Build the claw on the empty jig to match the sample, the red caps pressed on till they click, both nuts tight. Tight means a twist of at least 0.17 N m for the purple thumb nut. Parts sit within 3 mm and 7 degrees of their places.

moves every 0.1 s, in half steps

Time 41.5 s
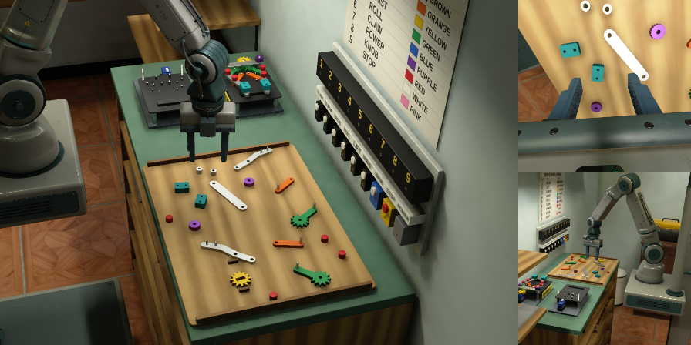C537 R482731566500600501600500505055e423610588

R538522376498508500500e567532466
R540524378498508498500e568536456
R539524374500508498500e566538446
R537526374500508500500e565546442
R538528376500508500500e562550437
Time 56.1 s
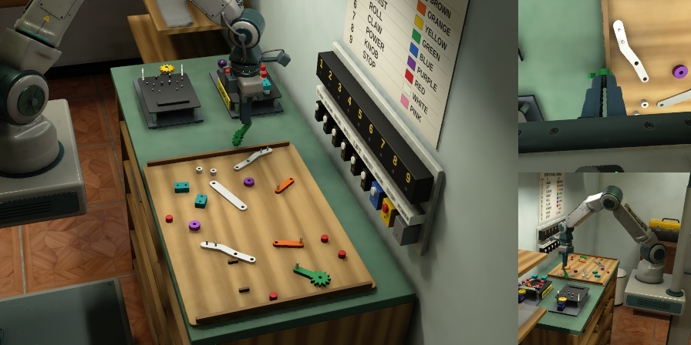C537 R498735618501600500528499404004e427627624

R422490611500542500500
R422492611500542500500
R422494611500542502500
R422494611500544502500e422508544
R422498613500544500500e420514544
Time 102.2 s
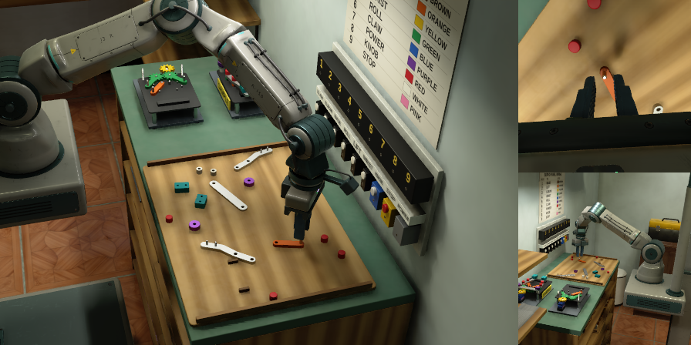C537 R530748531500600500464500407021e468655584

hold
hold
hold
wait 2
R500504500
R500510500
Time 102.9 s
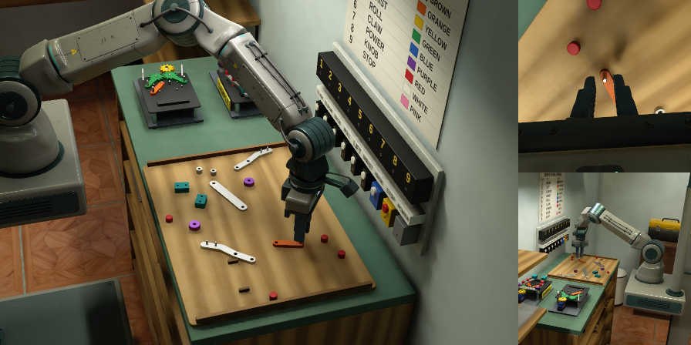C537 R530749531500600500464500407021e468656584

R500520500
R500526500
R500520500
hold
hold
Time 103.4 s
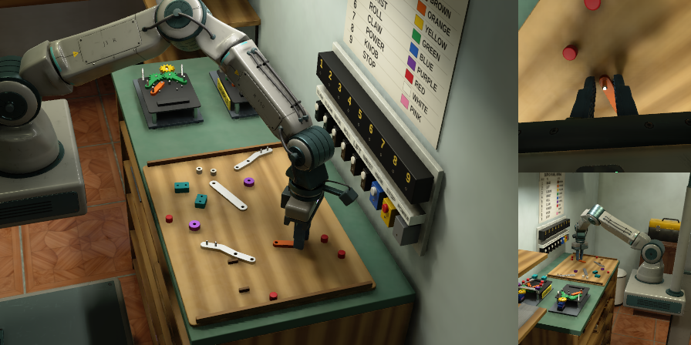C537 R530753531500600500464500407021e469658584

R500498500500498498479
hold
R500500500500500500500
hold
hold
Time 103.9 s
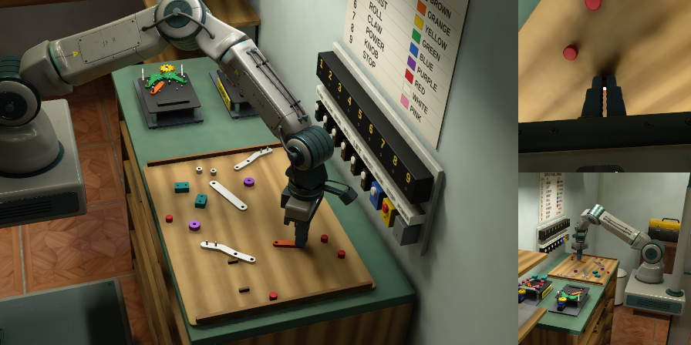C537 R530753531500600500464500407004e469658584

hold
R500486500
R497474505
R486462525500504500500
R472460551500508500500
R457458580500510500500
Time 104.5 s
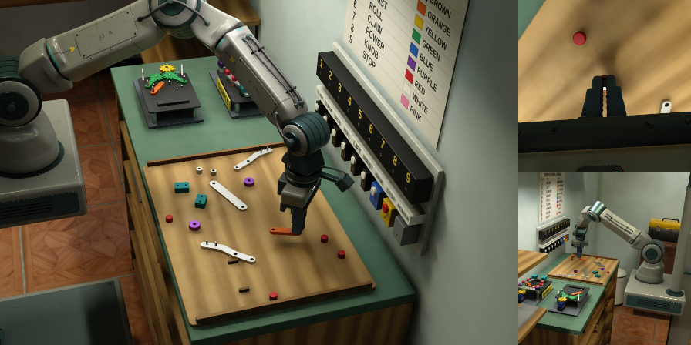C537 R528747536501600500462500408004e466651588

R445464603500512500500e445442584
R438470614500514502500e439448592
R435476617500516502500e434452586
R435478617500516502500e428456579
R435482619500516502500e423460574
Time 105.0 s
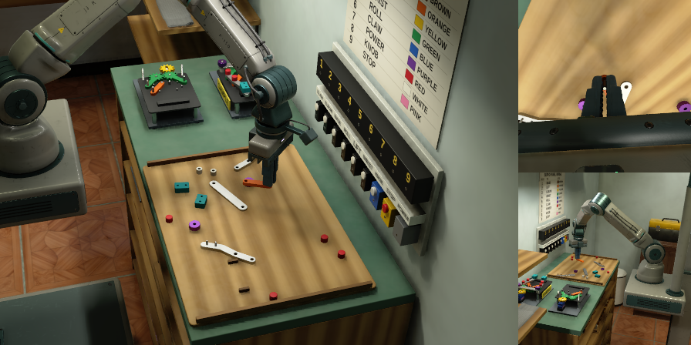C537 R512739565501600500450500413004e449637610

R437484618500516502500e421466570
R437486616500516502500e420470566
R437486616500516500500e417474561
R437488616500516500500e414478557
R435490619500514502500e414484553
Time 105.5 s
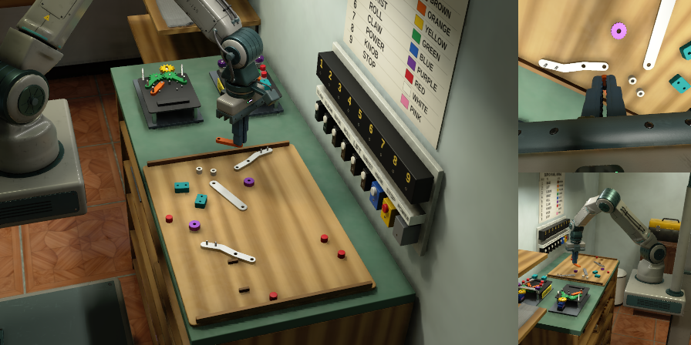C537 R496735596501600499438500421004e428630628

R435492619500514502500e415490547
R437492618500516500500e414494543
R437494618500516500500e416498541
R437496616500516502500e419504538
R437498618502516502500e421508536
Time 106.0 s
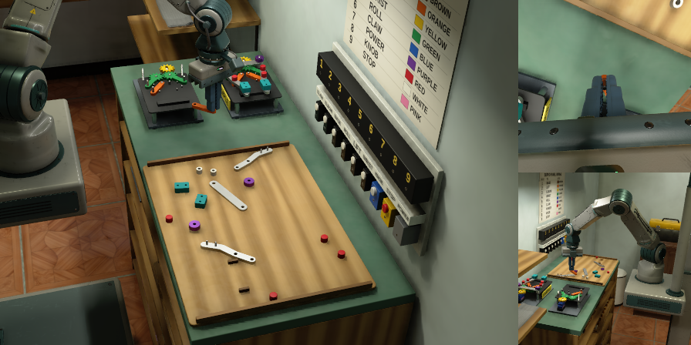C537 R480733628500600499428499431004e405628639

R437498618502516500500e423512534
R437500616500514500500e426516531
R441506607500514500500e436522529
R447510596500512500500e447522525
R460512574500510502500e463520521
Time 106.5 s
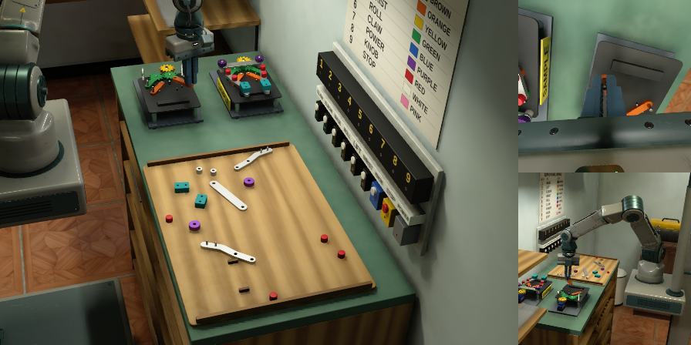C537 R464734657500600499419500441004e387633648

R473516553502506502500e478518516
R486520527502504500500
R495520509
R500512500
hold
